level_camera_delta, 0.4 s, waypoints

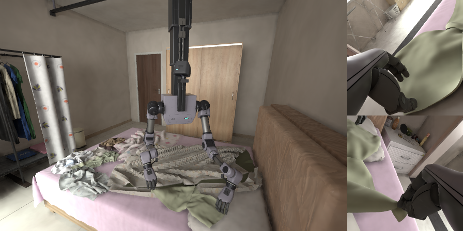R -130 754 866, 9 99 -7, 42 -10 -90, 0, tips 10 45 121, 20 41 122, 5 51 128, -11 47 122, -28 49 110. L 319 810 760, -2 100 -2, 75 2 66, 45, tips 15 -17 125, 23 -77 125, 5 -77 125, -13 -77 121, -34 -78 110. Base. Camera 1380, 0 25 97, 100 -1 0

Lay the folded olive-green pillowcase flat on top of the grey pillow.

R500500500499501500500t509524487i499488493m500485492r499501500l500501499 L499511501500500500499t500500500i500501500m500500500r500501500l500500500 B500500500
